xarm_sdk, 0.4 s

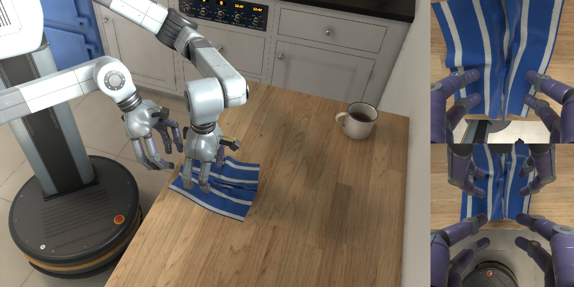R 537 341 970, 33 33 -88, 71 -70 0, 44, tips 22 -32 176, 22 31 176, -22 31 176, -22 -31 176. L 613 417 943, 0 0 -100, 72 -70 0, 74, tips 22 47 176, 22 -46 176, -22 -46 176, -22 47 176. Camera 1226 172 1757, -63 28 -73, 41 91 0
right.set_servo_cartesian([536.9, 341.4, 970.4, 179.9, -27.9, 45.7])
right.set_gripper_position(246)
right.move_thumb(22.1, -31.9, 176.1)
right.move_index(22.1, 31.1, 175.9)
right.move_middle(-22.1, 31.0, 176.0)
right.move_ring(-22.1, -31.3, 176.3)
left.set_servo_cartesian([612.5, 416.9, 942.9, -180.0, -0.2, 45.8])
left.set_gripper_position(415)
left.move_thumb(22.3, 46.6, 176.0)
left.move_index(22.1, -46.3, 175.8)
left.move_middle(-22.1, -46.1, 175.6)
left.move_ring(-22.1, 46.6, 175.8)

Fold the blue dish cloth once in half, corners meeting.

right.set_servo_cartesian([537.0, 341.4, 970.4, 179.9, -27.9, 45.7])
right.move_index(22.1, 31.3, 176.0)
right.move_middle(-22.1, 31.4, 176.1)
right.move_ring(-22.1, -31.7, 176.3)
left.set_servo_cartesian([612.3, 416.4, 936.8, -180.0, -0.2, 45.8])
left.move_thumb(22.3, 46.8, 176.0)
left.move_index(22.1, -46.5, 175.7)
left.move_middle(-22.1, -46.3, 175.5)
left.move_ring(-22.1, 46.7, 175.7)
